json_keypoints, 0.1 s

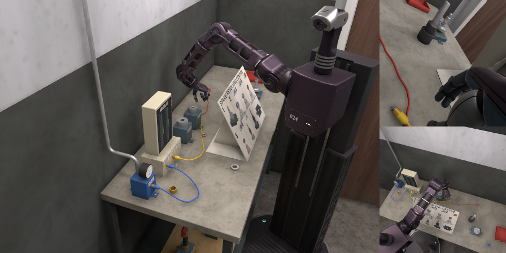R 99 -576 109, -5 -4 -100, -94 34 3, 27, tips 12 20 104, 20 59 105, 6 59 106, -8 34 55, -18 33 50. Base. Camera 1087 481 878, -55 -63 -54, -76 65 1
{"arm": {"points": [104.2, -571.3, 228.6, 120.6, -583.7, 108.1, 76.7, -567.8, 109.5], "thumb": [12.4, 19.6, 104.2], "index": [20.2, 59.1, 105.4], "middle": [5.6, 58.7, 105.5], "ring": [-8.0, 34.1, 55.0], "little": [-18.2, 33.1, 50.1]}, "base": [0.0, 0.0, 0.000]}

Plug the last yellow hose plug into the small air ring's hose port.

{"arm": {"points": [94.8, -577.7, 198.9, 112.4, -594.1, 79.0, 70.1, -573.4, 79.2], "thumb": [12.4, 19.8, 104.1], "middle": [5.5, 59.5, 105.6], "ring": [-8.0, 34.2, 54.6], "little": [-18.0, 33.1, 49.8]}, "base": [0.0, -0.1, 0.000]}
